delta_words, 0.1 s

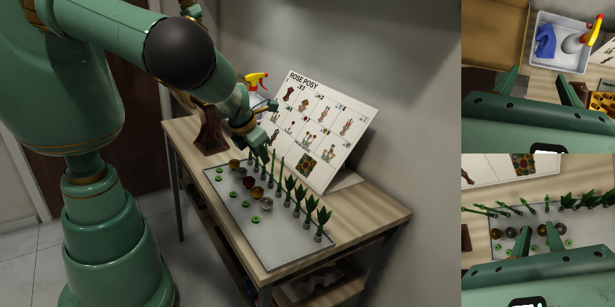R 90 437 679, 41 88 25, 52 0 -85, 30. L -119 231 1295, 34 93 16, 42 0 -91, 70. Base. Camera 1393, 1 53 84, 100 -1 0

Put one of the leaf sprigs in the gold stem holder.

R right 29 down 33 near 31 tipaway 2 cw 5 tipright 3 L right 0 B500500500
